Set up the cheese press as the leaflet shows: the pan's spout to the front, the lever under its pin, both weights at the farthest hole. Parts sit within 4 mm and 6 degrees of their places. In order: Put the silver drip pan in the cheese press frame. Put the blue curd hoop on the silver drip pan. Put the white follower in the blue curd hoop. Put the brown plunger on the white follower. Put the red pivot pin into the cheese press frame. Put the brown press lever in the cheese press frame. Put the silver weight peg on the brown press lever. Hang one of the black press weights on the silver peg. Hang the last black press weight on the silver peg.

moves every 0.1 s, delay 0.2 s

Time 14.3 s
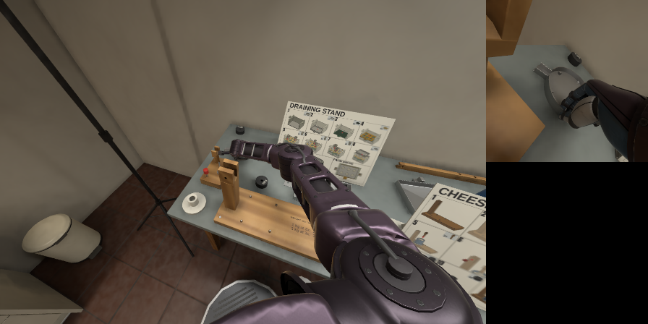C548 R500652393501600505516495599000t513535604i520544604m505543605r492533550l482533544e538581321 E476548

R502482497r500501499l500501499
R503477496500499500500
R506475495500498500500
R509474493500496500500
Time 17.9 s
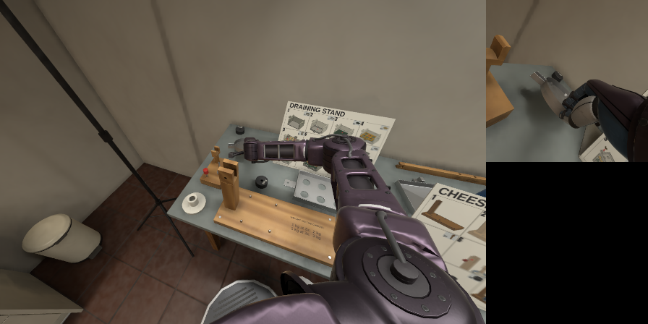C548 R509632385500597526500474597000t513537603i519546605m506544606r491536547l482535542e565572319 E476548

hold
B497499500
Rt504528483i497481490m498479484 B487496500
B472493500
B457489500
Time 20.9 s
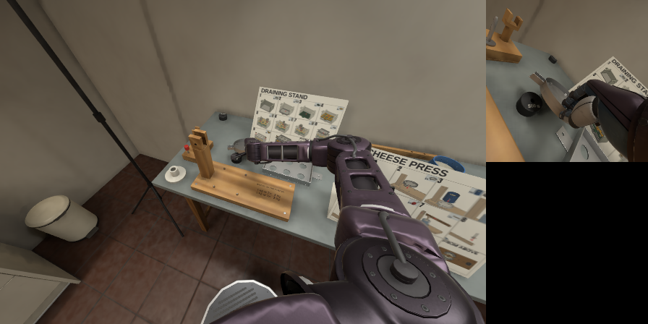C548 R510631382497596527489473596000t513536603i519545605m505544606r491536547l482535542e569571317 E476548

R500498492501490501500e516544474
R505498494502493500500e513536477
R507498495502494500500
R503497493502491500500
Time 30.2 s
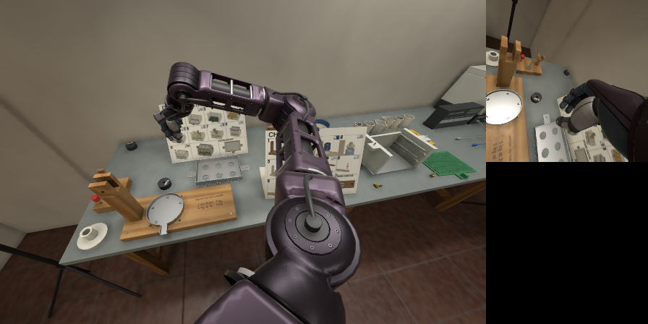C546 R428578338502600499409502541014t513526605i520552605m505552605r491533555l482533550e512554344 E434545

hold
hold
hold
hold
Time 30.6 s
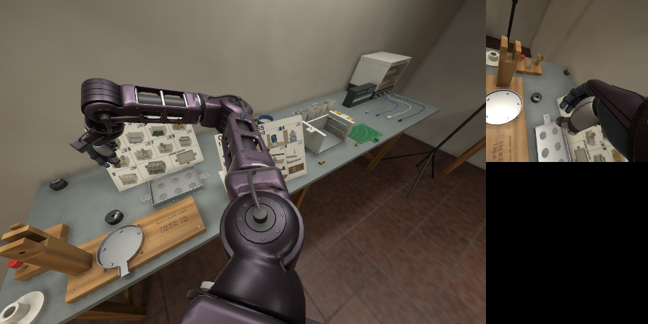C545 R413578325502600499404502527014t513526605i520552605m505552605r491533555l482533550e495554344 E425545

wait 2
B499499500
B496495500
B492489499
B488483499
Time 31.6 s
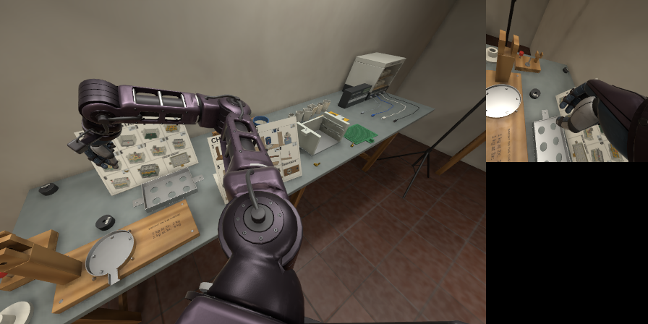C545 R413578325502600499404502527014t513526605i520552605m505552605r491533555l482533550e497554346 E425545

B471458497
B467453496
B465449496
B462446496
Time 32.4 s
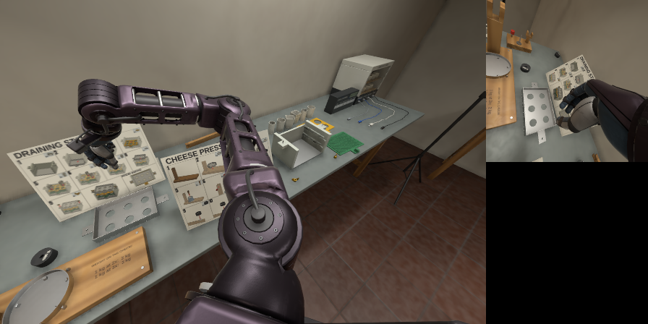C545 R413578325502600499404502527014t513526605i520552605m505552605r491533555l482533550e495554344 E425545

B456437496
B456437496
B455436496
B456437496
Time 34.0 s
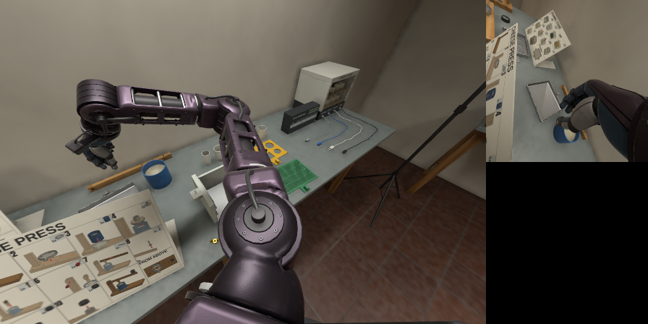C545 R412578325502600499404502527014t513526605i520552605m505552605r491533555l482533550e494554343 E425545

B490486499
B494491499
hold
hold
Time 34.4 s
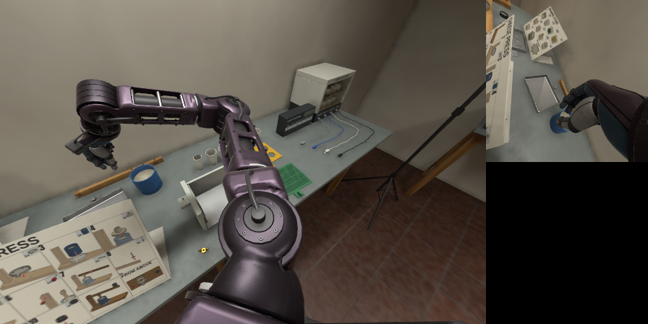C545 R412578325502600499404502527014t513526605i520552605m505552605r491533555l482533550e494554344 E425545

hold
hold
hold
E501500
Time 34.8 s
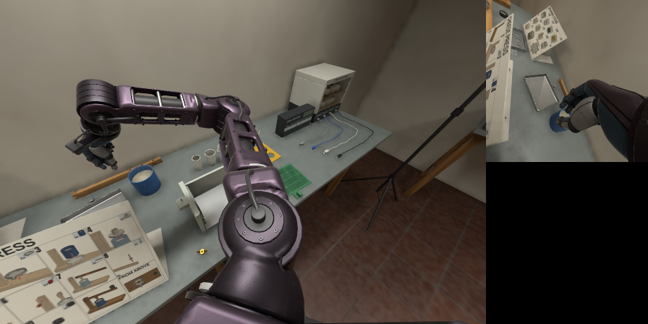C545 R413578325502600499404502527014t513526605i520552605m505552605r491533555l482533550e495554344 E425545

E512500
E538498
E573495
E605493
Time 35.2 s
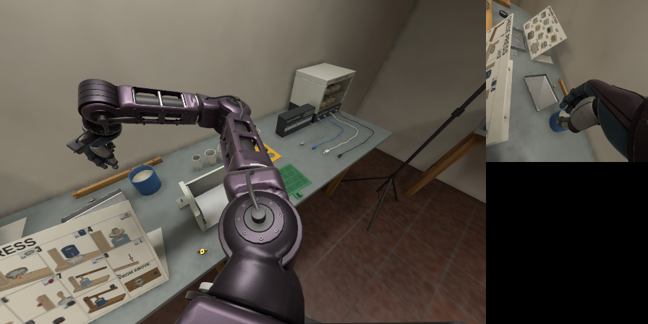C545 R415578327502600499404502529014t513526605i520552605m505552605r491533555l482533550e497554344 E426545

E626492
E629492
E614492
E581494
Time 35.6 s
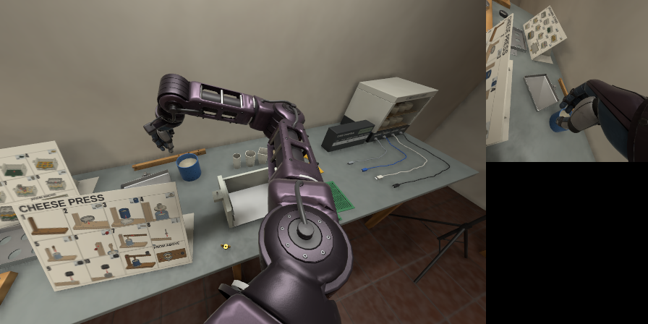C544 R462579353501600498424502565014t513526605i520552605m505552605r491533555l482533550e544555336 E450543

hold
hold
hold
hold
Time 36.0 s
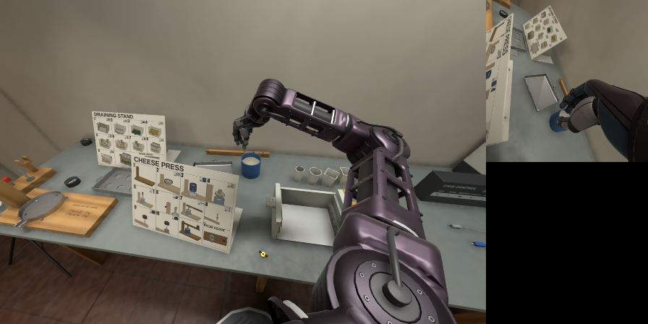C542 R506579360501600498450502586014t513526605i520552605m505552605r491533555l482533550e578555316 E469542

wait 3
Rt500499501i500503501
Rt499486502i501518501m501510501r500500505l500500501
Rt499465498i500535497m500530499r499507523l501498511
Rt499454490i499546488m499546491r498540541l497517534
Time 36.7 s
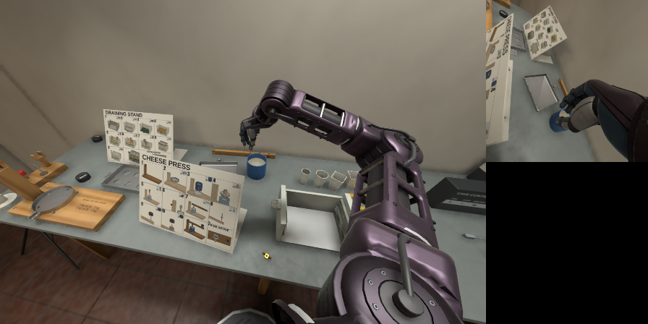C542 R508579360501600498451502587021t512523606i521558606m505555606r491533557l482533550e579555315 E470542

Rt499459484i497539484m498545485r498564531l493553532
Rt500474485r499564509l491571507
Rt501488491i498510493m499514492l494554486
Ri499504497l499521486
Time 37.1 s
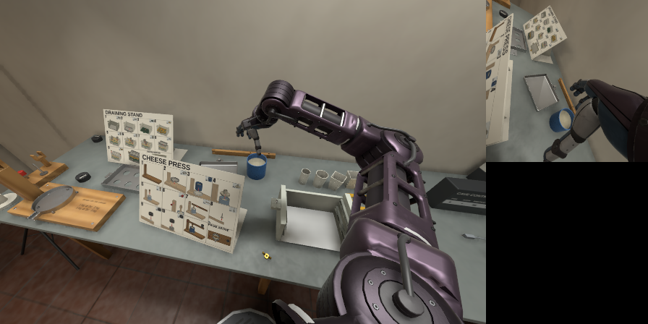C542 R508579360501600498451502587081t512475594i519606592m504606594r489591597l475580587e579555315 E470542

Rt501498498r500509495l501506494
R500501501
R501504504500501500500l499505494
R502509511500503500500l499503496e501499499
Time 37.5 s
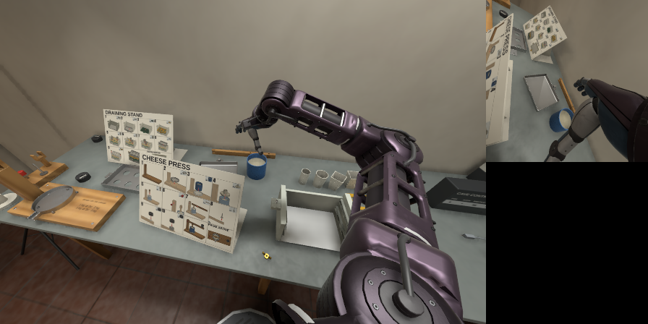C542 R508579360501600498451502587081t513469589i518610590m503611591r489610588l475603573e579555315 E470542

R504516520500504500500
R506521528501505500500
R510527533501507500500e498502502
R511528536501508500500
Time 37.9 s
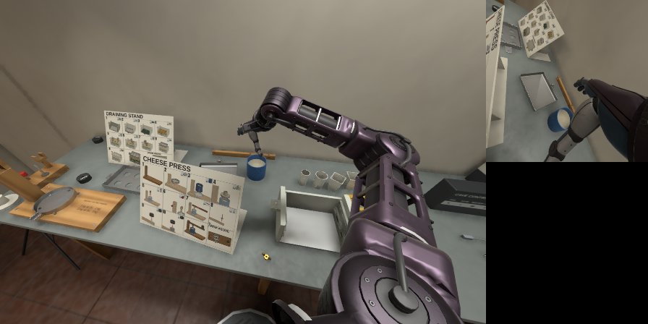C542 R509587367500600498455502589081t513469589i518610589m503611591r489611588l474605570e578558316 E470542

R510528537501508500500
R509528537501508500500
R509529538501508500500
R510530538501508500500
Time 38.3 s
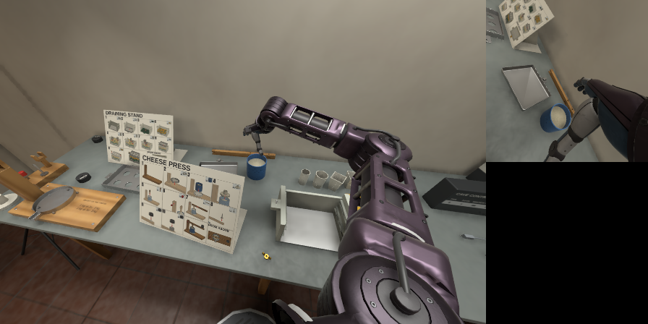C542 R513596381500600498464502593081t513469589i518610589m503611591r489611588l474605569e575559317 E470542

R510532537501508500500
R509533534501507500500
R508536530501506500500
R506539525501506500500
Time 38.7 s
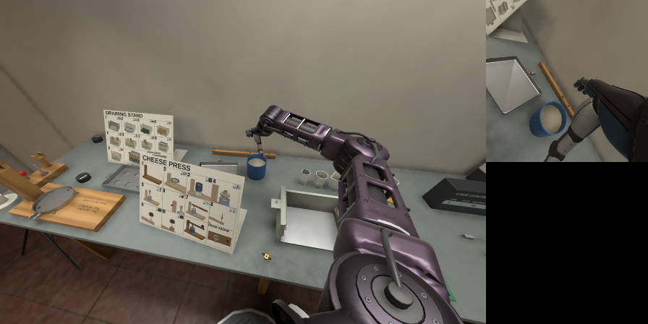C542 R517609395500600498474502596081t513469589i518610589m503611591r489611588l474605569e568563321 E470542

R503543519501505500500
R502544515501505500500
R502541513501504500500e481517506
R502532510501503500500
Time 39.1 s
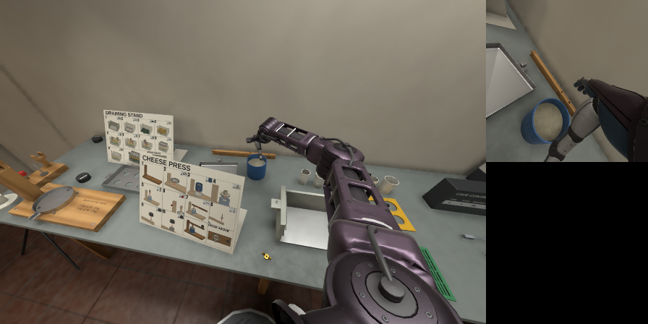C542 R520627404500600498481502598081t513469589i518610589m503611591r489611588l474605569e560570323 E470542

R501521507501502500500
R500509503
R500504500
hold
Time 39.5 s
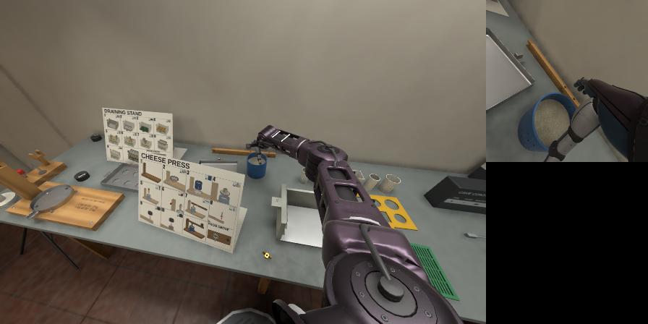C542 R520632407500600498483502599081t513469589i518610589m503611591r489611588l474605569e554572324 E470542

hold
R499499498
hold
hold
hold
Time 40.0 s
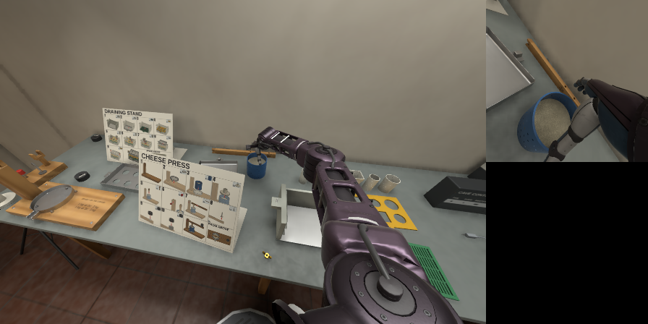C542 R520632407500600498483502599081t513469589i518610589m503611591r489611588l474605569e554572324 E470542

R500502498
R499504499
R499506498
R499505498
R500506498501500499500
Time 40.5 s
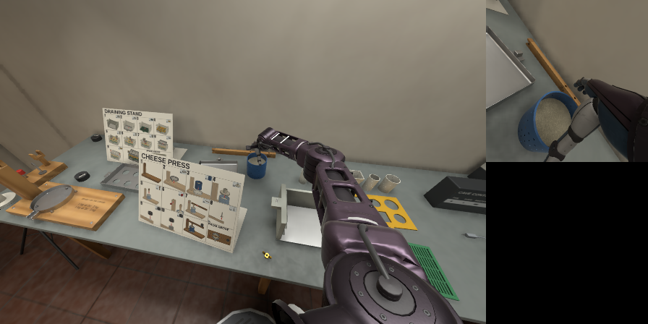C542 R520634407500600498483502599081t513469589i518610589m503611591r489611588l474605569e553573324 E470542

R500506498
R500506498
R500505498
R500505498
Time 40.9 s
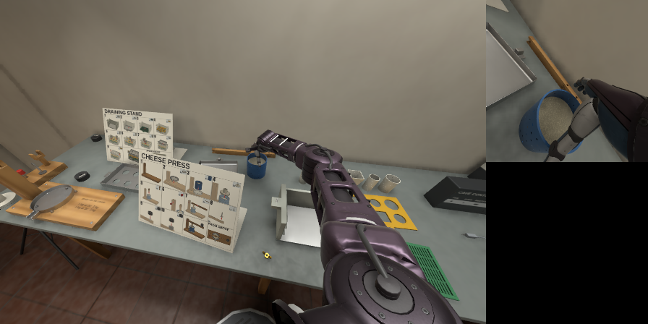C542 R520636407501600499483501599081t513469589i518610589m503611591r489611588l474605569e553574324 E470542

R499505498
R499505498
R499505498
R500505497
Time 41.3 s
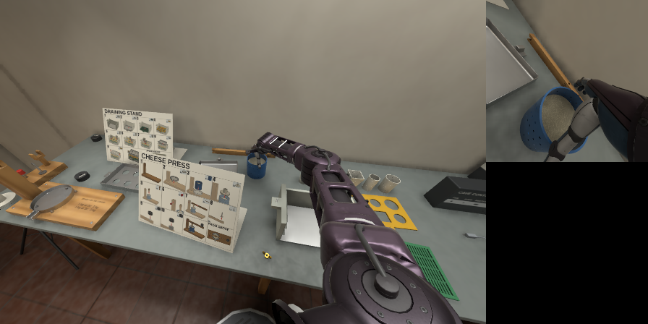C542 R520638406501600499483501599081t513469589i518610589m503611591r489611588l474605569e552575324 E470542

R500506497t499500500
R500507498
R500507499
R499498500
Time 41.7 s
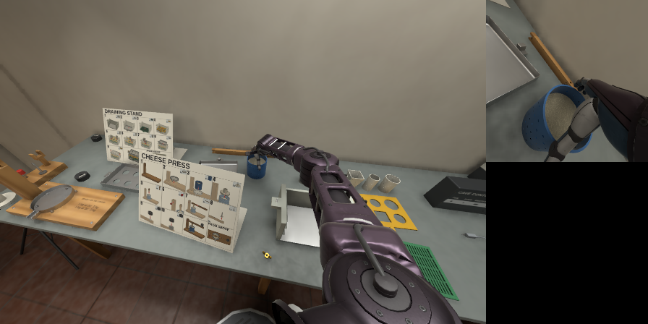C542 R520640406501600499483501599081t512468589i518610589m503611591r489611588l474605569e552576324 E470542

Rt499501499
hold
hold
Rt500501500
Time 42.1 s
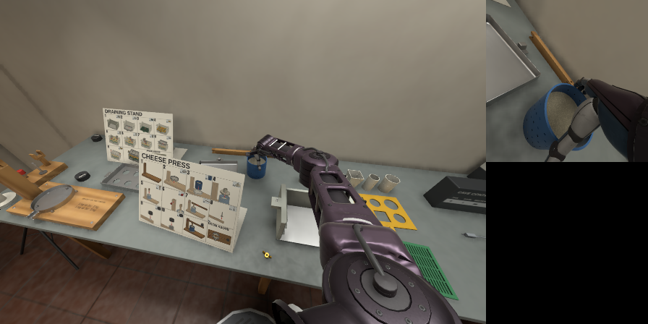C542 R520640406501600499483501599081t512469589i518610589m503611591r489611588l474605569e552576324 E470542

Rt501500500
Rt501500501i500489509m500489509r500489508l502492509
Ri500488509m500487509r500488509l502491510
R500500498i500487509m500487509r500488509l502492508
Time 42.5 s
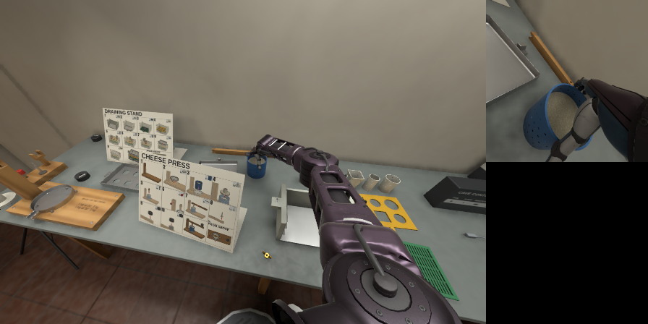C542 R520640406501600499483501599081t512469588i518608592m503609593r489608590l474604572e552576324 E470542

Ri500494504m500487507r500488507l501490508
Rt500504503i500496501m500500499r500496503l500496504
Rt500506505i500496502
hold
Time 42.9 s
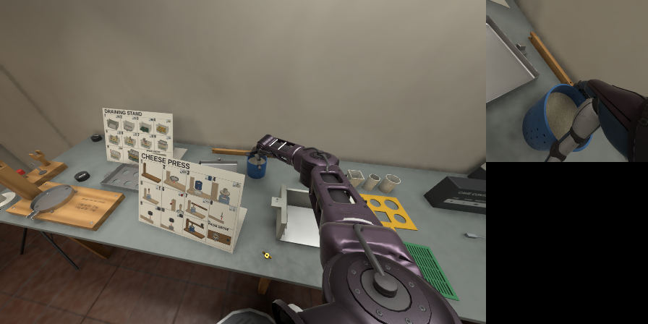C542 R520640406500600500483500599081t513469589i518601597m503598602r489595599l476593582e552576324 E470542

Ri500496502m500499500r500497501l500499500
Rt499503502m500497502
hold
hold
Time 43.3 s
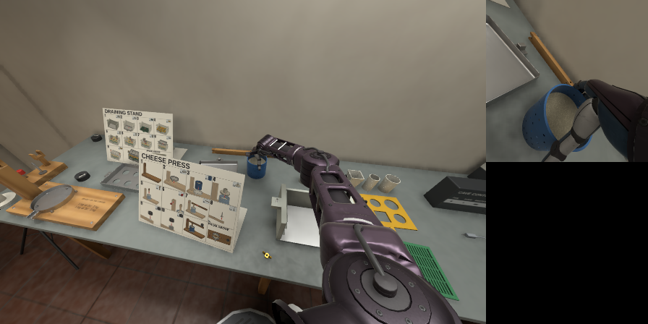C542 R520640406500600499483501599081t513472592i518601597m503599600r489596599l476591583e552576324 E470542

R500499499500500500500t498502501i500496502m500499500r501498501
hold
Ri500495503m500498501l500499501
hold
R500499498
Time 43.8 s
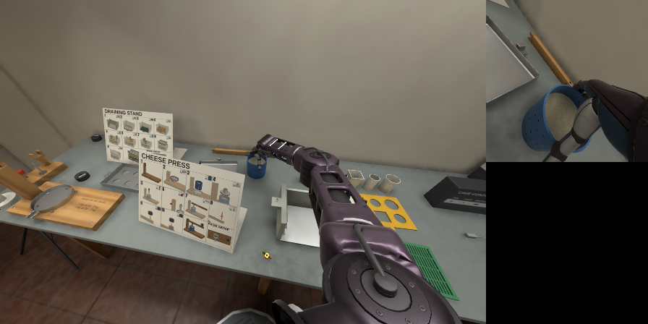C542 R520640406500600499483501599081t512472592i518599598m504598601r490595600l476591583e552576324 E470542

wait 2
Rt501504503r500498501
hold
Ri500497501m500500499r500500499l500501499
Rt500500499i500503498m500505497r500507496l499507495
Rt501497497i500509493m500507494r500511493l499510492
Rt501496496i500510492m500511492r500513491l499511490
Rt501497497i500508494m500509493
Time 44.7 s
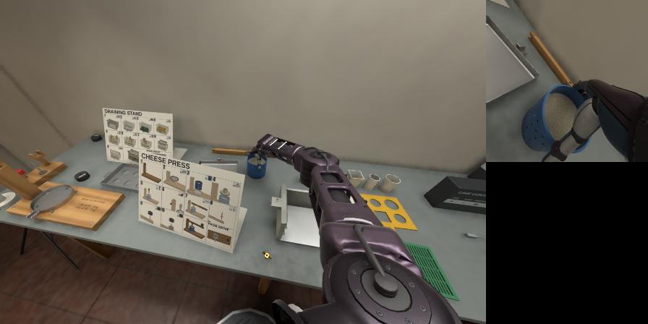C542 R520640406501600499483501599081t513471591i518602596m504601598r490600597l475597579e552575324 E470542

Rr500507494l499504495
Rt500499499l499503496
R499499499t500499499
hold
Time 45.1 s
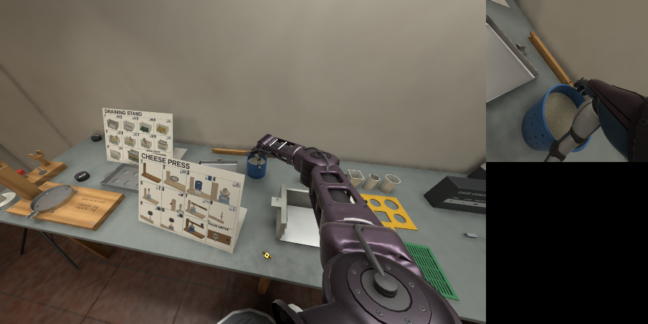C542 R520640406501600499483501599081t513469588i518610590m504610591r490610588l475603572e552575324 E470542

R499497498
R499494497500501500500
R499490497499501500500
R499487496t500500501
